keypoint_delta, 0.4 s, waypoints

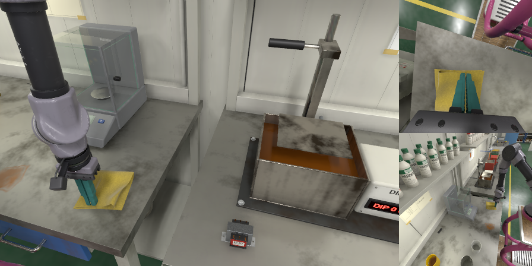R -278 535 414, 0 100 -1, -100 0 9, 2. Camera 556, 0 61 79, 100 0 0

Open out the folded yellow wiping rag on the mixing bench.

R543370544489485420498485420
